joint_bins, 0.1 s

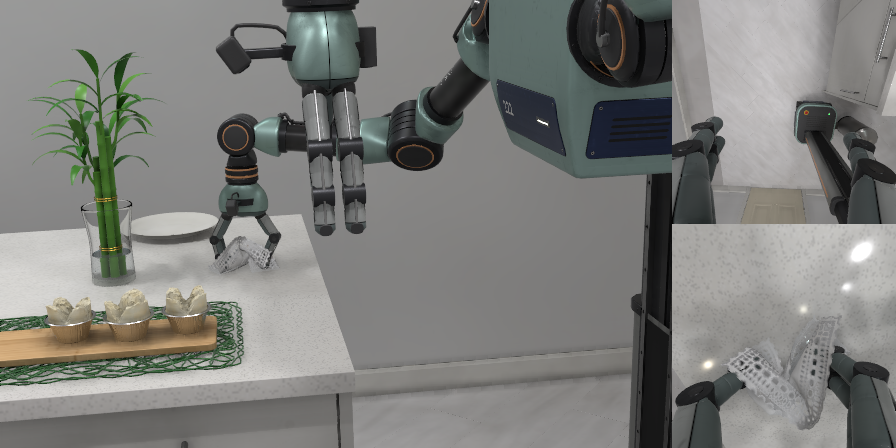R joints 18 45 72 43 -94 1, 477 -554 927, 1 1 -100, 97 -24 1, 50, tips 0 -34 145, 12 32 146, -12 34 146. L joints -6 142 118 -43 63 -71, 411 361 1249, 0 0 -100, 0 -100 0, 126, tips 0 75 145, 12 -74 147, -12 -74 147. Torso joints 812. Camera 485 1097 1415, -10 -96 -25, -99 12 -4

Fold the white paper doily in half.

128 128 128 128 128 128 93 128 128 128 128 128 128 128 128 128 128 128 128 128 128 128 255 128 128 128 128 128 128 128 128 128 128
